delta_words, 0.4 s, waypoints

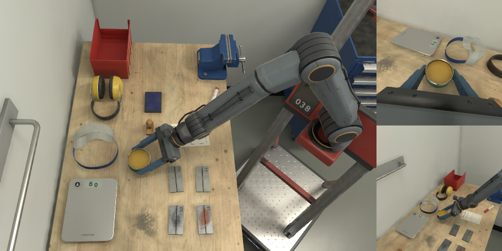R -103 1144 506, -74 64 -20, -26 0 96, 83. Camera 1193, 6 86 50, 100 -7 0

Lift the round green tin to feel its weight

R down 27 tipaway 0 open 27
